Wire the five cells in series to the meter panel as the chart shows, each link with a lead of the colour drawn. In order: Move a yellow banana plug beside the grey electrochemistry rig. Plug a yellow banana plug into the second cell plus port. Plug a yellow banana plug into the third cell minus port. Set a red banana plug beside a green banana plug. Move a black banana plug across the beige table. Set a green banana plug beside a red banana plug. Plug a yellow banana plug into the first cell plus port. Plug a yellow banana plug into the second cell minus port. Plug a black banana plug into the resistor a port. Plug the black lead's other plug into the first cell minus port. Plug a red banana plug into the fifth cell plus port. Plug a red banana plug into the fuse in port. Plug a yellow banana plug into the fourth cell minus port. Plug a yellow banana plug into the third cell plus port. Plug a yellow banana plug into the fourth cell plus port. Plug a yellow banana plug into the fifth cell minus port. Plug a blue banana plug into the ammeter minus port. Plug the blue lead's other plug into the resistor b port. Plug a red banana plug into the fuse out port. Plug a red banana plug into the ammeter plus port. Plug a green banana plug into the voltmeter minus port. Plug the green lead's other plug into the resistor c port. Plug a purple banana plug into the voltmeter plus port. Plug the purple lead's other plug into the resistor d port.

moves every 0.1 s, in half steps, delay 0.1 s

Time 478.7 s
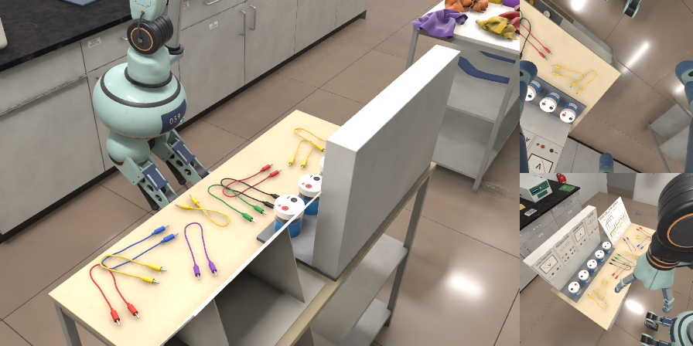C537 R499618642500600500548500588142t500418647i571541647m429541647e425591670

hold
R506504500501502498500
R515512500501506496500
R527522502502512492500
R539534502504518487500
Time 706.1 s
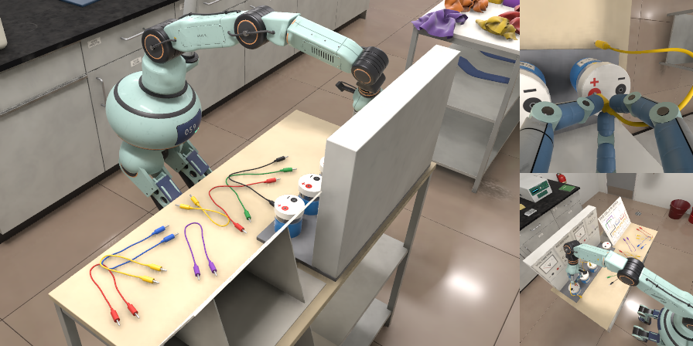C537 R583710589518589541586465537007t500488646i511506645m491505645e500650612

R500506500
R500508500
R500508500
R500500500
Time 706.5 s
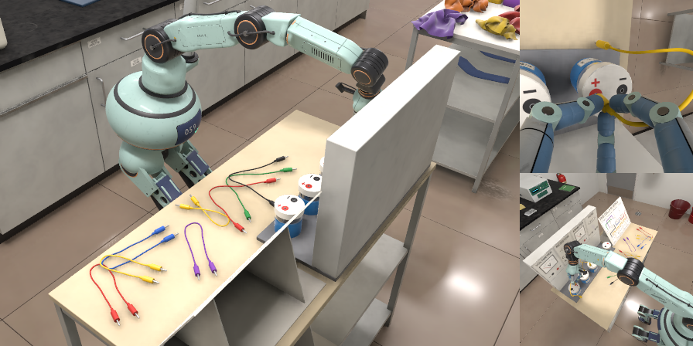C537 R583711589519589541586465537007t500488645i511506645m491505645e500650612

R500498500
hold
hold
hold
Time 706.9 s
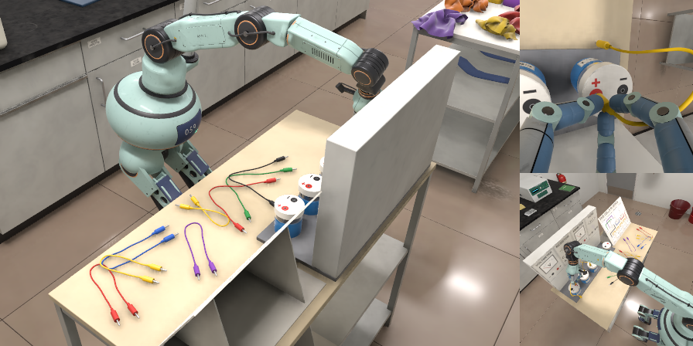C537 R583711589518589541586465537007t500488646i511506645m490505645e500650612

hold
hold
R500500500
R501502498
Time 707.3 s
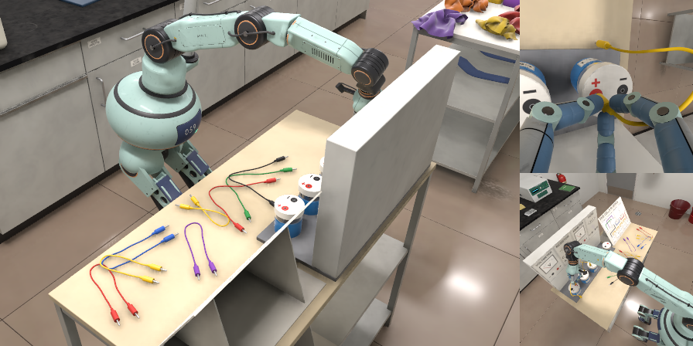C537 R583711589518589541586465537007t500488646i511506645m490505645e500650612

R501504498
R498506499
R498508499
R500508500
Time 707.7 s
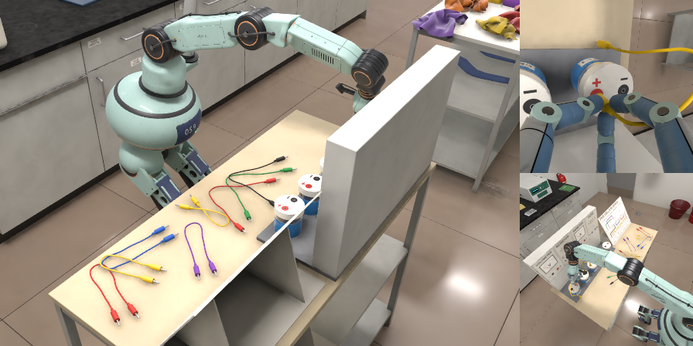C537 R583712589519589541586465537007t500488646i511506645m491505645e500650612

R500508500
R500508500
R498510499
R498512501
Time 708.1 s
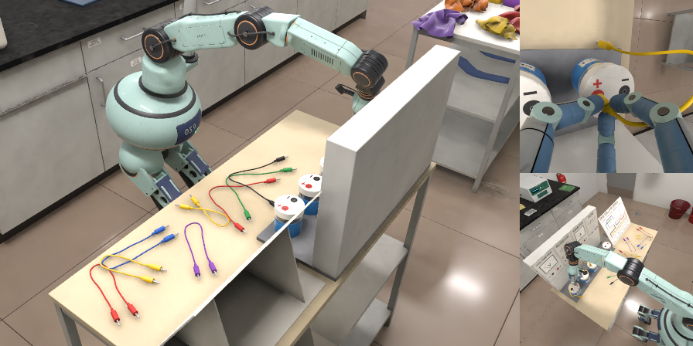C537 R583712589519589541586465537007t500488645i511506645m491505645e500650612

R500512500
R500514500
R501516498
hold
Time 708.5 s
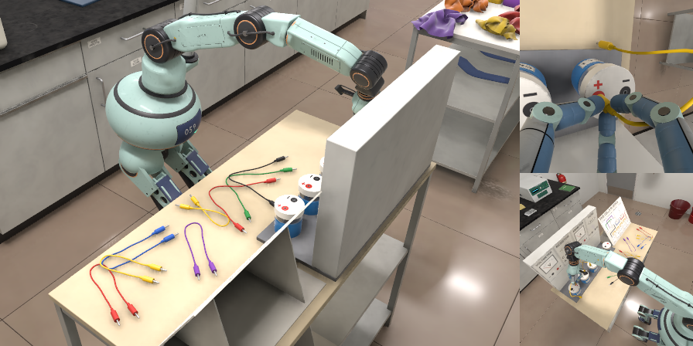C537 R583713589519589541586465537007t500489645i511507645m491506645e500650612

R500514500
R500514500
hold
hold
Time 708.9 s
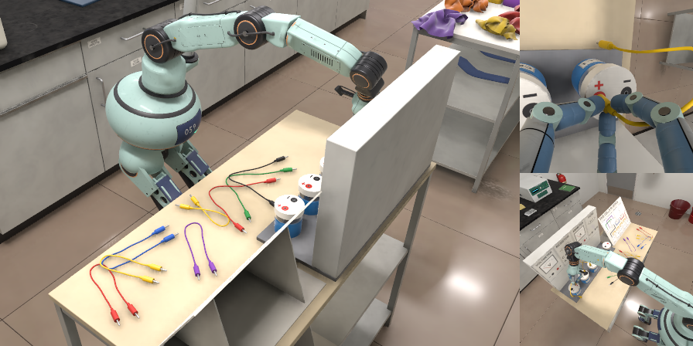C537 R583713589519589541586465537007t500489645i511507645m491506645e500650612

hold
hold
hold
R498510499
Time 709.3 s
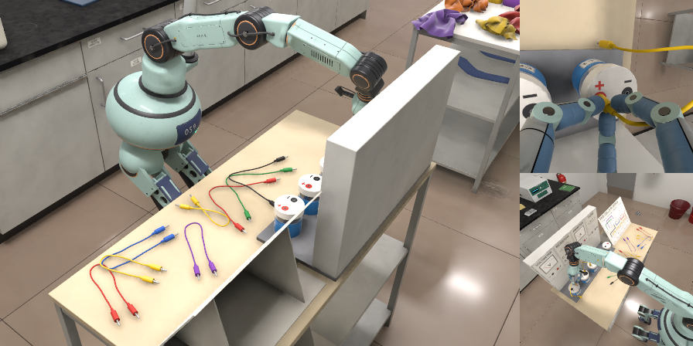C537 R583714589519589541586465537007t500489645i511507645m491506645e500650612

R500512500
R500512500
R500514500
R500514500
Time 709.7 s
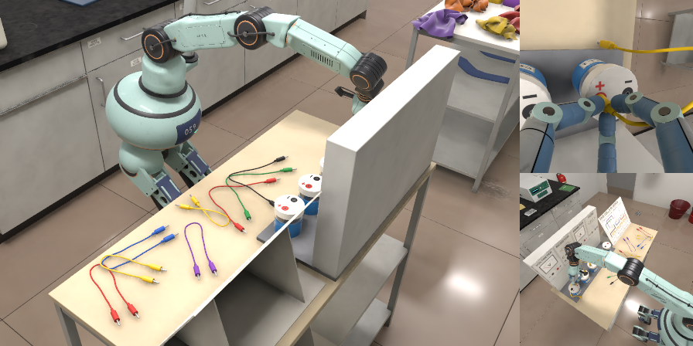C537 R583714589519589541586465537007t500489645i511507645m491506645e500650612

R502514501
R502516501
hold
hold
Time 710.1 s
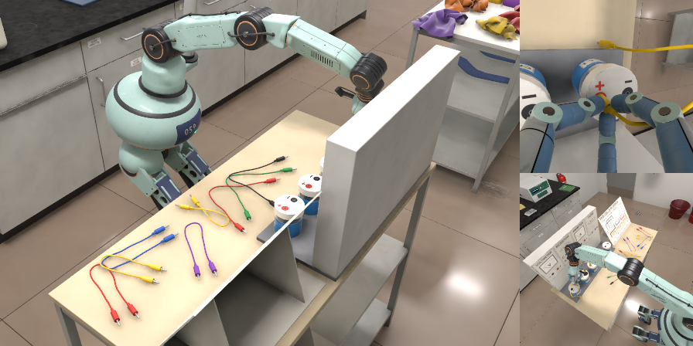C537 R583714589519589541586465537007t500490645i512507645m491506645e500651612

R500512500
R500508500
R500506500
R500504500
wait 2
R500504500
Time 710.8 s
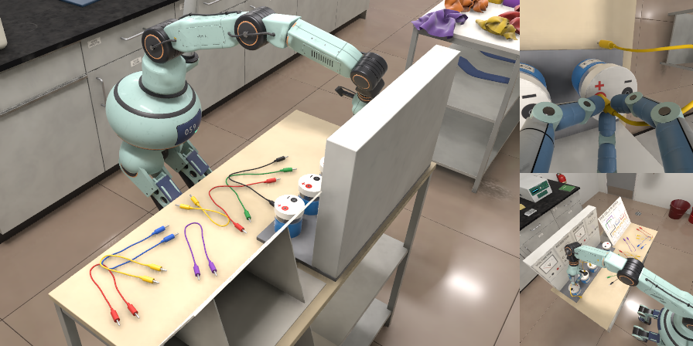C537 R583714589518589541586465537007t500489645i511507645m491506645e500651612

R500500500
R500498500
R498496499
R498494499
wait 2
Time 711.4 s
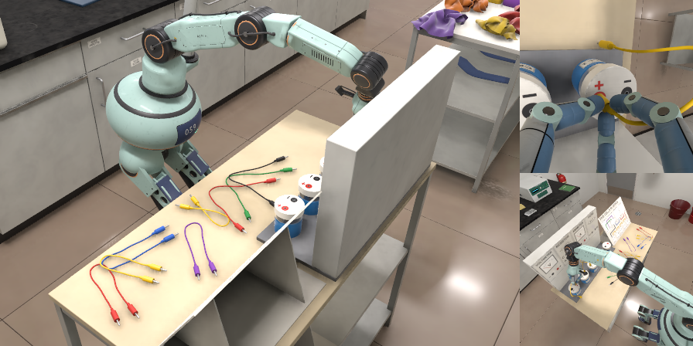C537 R583713589518589541586465537007t500489645i511506645m490505645e500650612

hold
R500498500
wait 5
R500502500i492496496m507496496
Rt500499500i498499499m501500499
Rt500492501i506503501m493504501
Rt500490501i508505501m491506501
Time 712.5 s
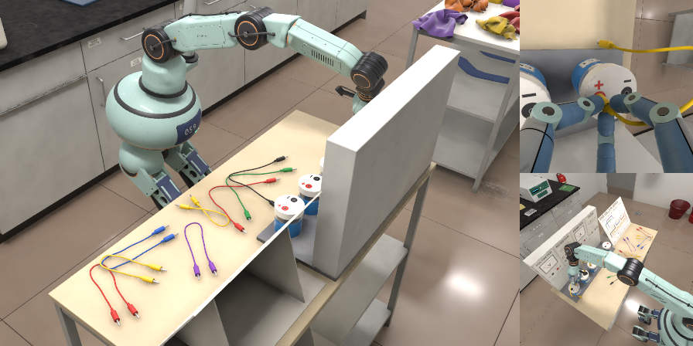C537 R583713589518589541586465537009t500488646i511507646m490506645e500651612

Rt500490501i509505501m491506502
Rt500495500i505503501m495503501
Rt500499500
R498500499
